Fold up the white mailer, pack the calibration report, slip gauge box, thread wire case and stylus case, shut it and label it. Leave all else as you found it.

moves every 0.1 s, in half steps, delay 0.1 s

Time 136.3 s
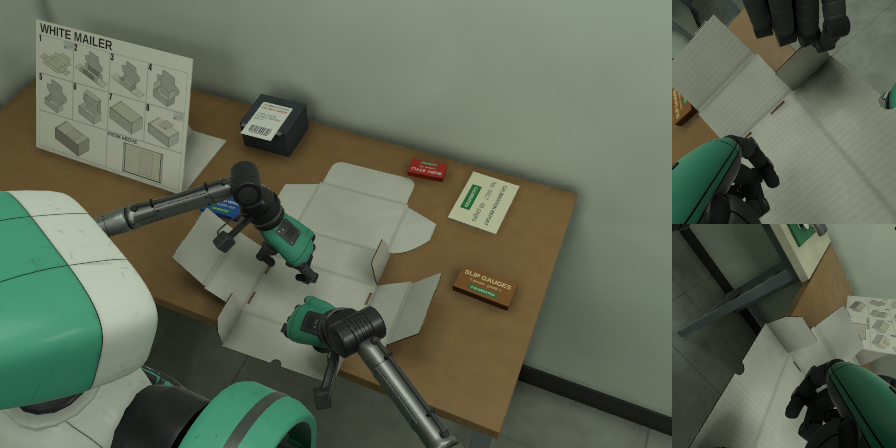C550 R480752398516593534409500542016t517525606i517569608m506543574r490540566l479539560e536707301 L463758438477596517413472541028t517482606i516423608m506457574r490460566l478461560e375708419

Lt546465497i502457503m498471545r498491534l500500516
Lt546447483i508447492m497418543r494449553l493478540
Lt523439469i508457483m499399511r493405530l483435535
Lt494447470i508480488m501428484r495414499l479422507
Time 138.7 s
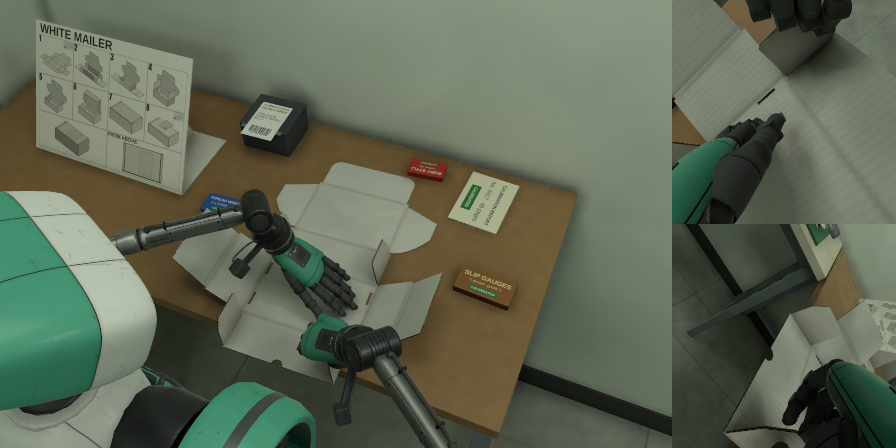C550 R484763397514593534407500538007t518531606i518561608m506543574r490540566l479539560e535707299 L467773437479597515410475536032t556396574i527357597m504343596r483355597l460377585e378714415

Rt500504500i500495500 Lm501508510
Rt500504500i500495500 Lm500509511
Rt500504500i500495500
Rt500503500 Lm500512513
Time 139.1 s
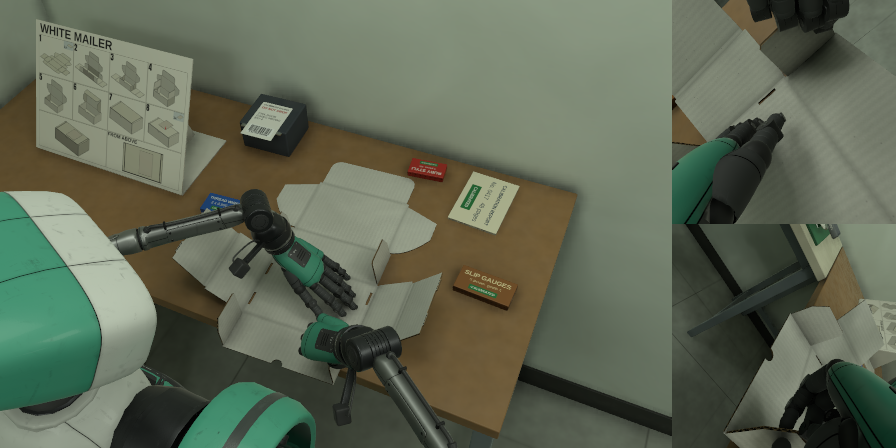C550 R484763397514593534407500538000t518535606i519555608m506543574r490540566l479539560e535707299 L467773437480597515410476537032t556396574i527357597m504343597r483355597l460377585e378714415

Rt500503500 Lm500513513
R506494508t500503498i501496497r500500499 Lm500513514
R515482521t501512492i503487491m500500497r500500497l500500498 Lm501513514
R522474535t503519486i505481484l501500497
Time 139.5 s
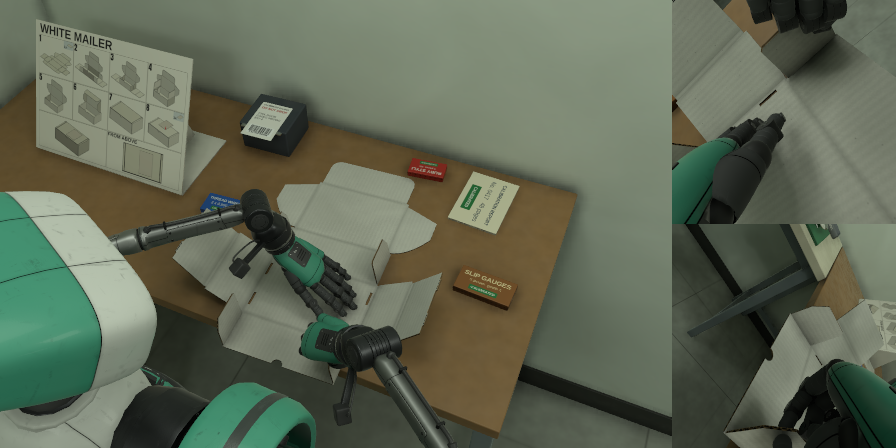C550 R484763397514593534407500538000t518537607i519552608m506543574r490540566l479539560e536707299 L467773437480597515410476537031t556396574i527357597m504345599r483355597l460377585e378714415

R522476543t503521485i505480483m500500497r500500497 Lm501514514
R521480547t503523484i505479482m500500497r500500497l501501497 Lm502513513
R522484549m500500497r500500497
R522492551m500500497r500500497l500500498 Lm505513512
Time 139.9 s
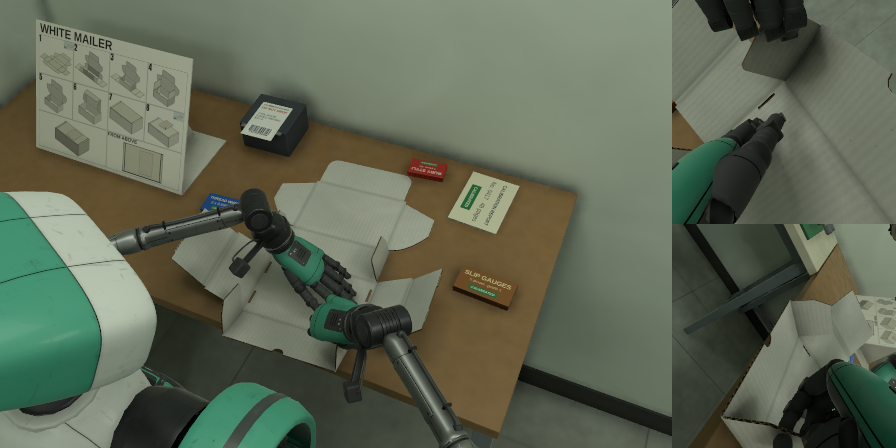C550 R488758404514593534407500538000t518538606i519551608m507544570r490540562l479540556e535708304 L467772437481597515410477536030t556396574i527357597m501346602r483355597l460377585e378714415

R522502551m500500497r500500497l500500498
R522510551 Lm506513512
R522520549m500500497r500501498l500501498 Lm507512512
R521528547t501512493i502488492m500500499r500500499l500500499
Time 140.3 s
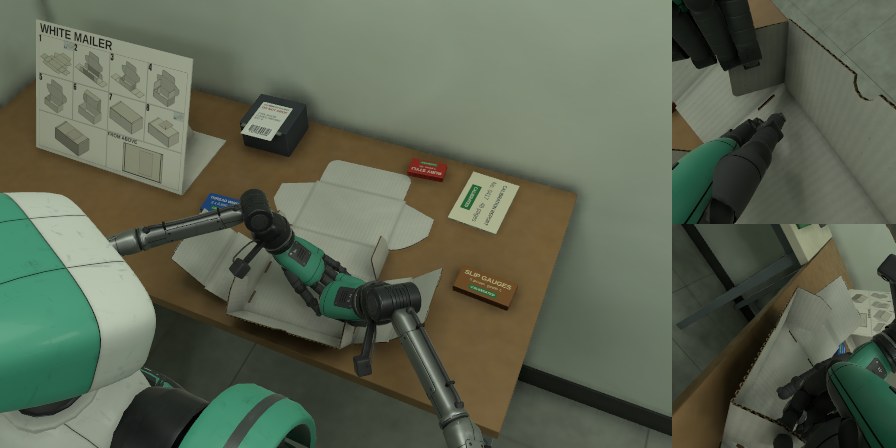C550 R492757414514593534407500537000t518538606i519551608m507544567r491540559l479540553e534711312 L467772437481597515410476536030t556396574i527357597m500347602r483355597l460377585e378714415

R518534542t501500500i500499500m500500501r500500501l500500501 Lm508512512
R517510529t501499500i500501500m500500502 Lm509512512
R513460512t501498500i500502500
R517434523t500498500i500502500
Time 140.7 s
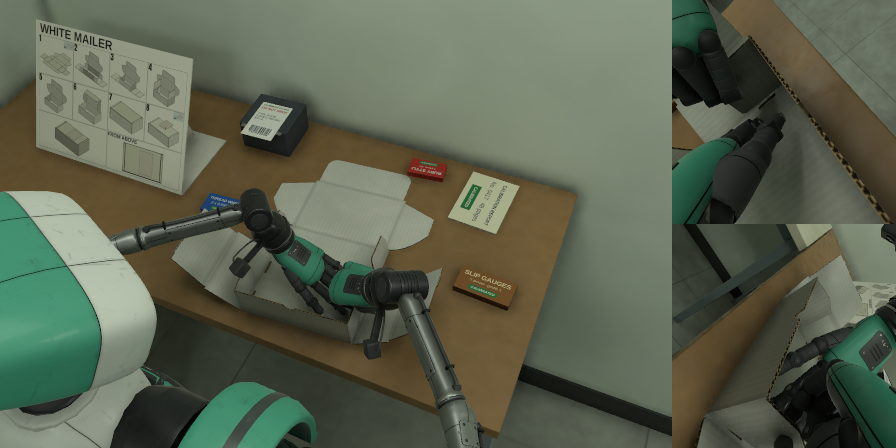C550 R495761422514593534407500537000t518536606i519552608m507544566r491540559l479540553e531713319 L467773437481597515409477535030t556396574i527357597m502346602r483355597l460377585e378714415

R521454553t500496500i499506500m500500501r500500501l500499501 Lm508513512
R527482584t499491502i498512501m500500504r500500502l500500502
R530498599t499489500i498514500m500500505r500498503l500500502
R532504604t499493500m500500505r500499503l500500502 Lm507512511
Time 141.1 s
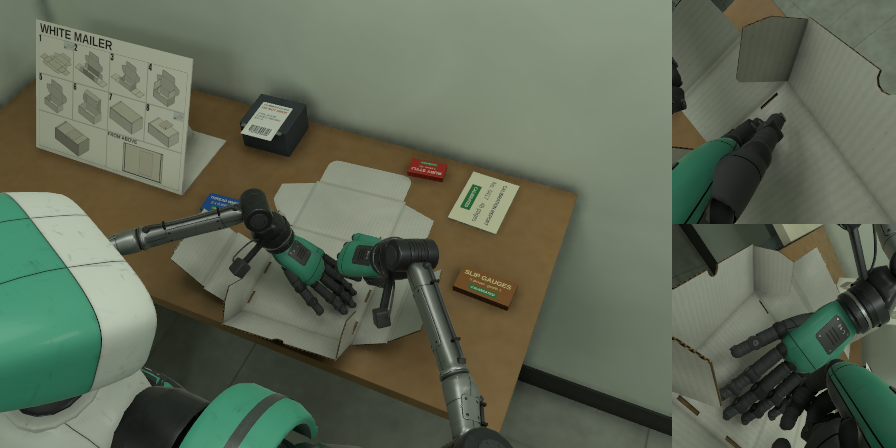C550 R500751432514593534407500538005t518532606i519559608m507543568r491540560l478540555e530711328 L467772437481597515409477535030t556396574i527357597m504347603r483355597l460377585e378714415

R534504604
R526502579r500500502l500500502 Lm506512511
R513500539m500500501
R504500509r499501503l501499503
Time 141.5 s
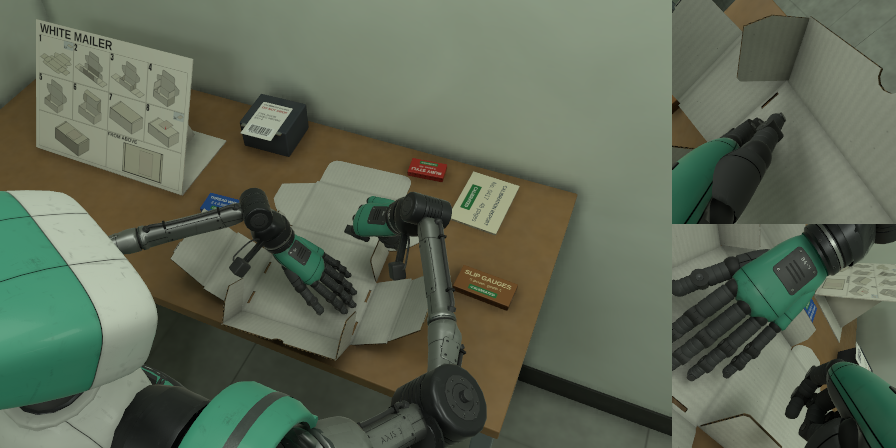C550 R506752453514593534407500537016t517525606i517569608m507543573r491539563l478540557e522708347 L467772438481597514409477535030t556396574i527357597m505347602r483355597l460377585e378714415

hold
Lm505512511
R501508504
R501522511500498500500 Lm505511511
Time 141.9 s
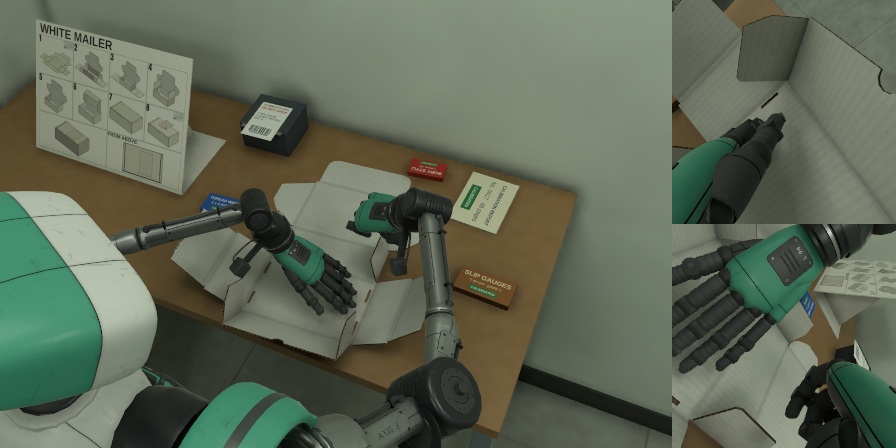C550 R507752454514593534407500538016t517525606i517569608m507543574r490540566l479539560e521707348 L467772437481597514409477535030t556396574i527357597m505347602r483355597l460377585e378714415

R502532515
R502536517500498500500 Lm505511511
R502536515500496500500
R502534515
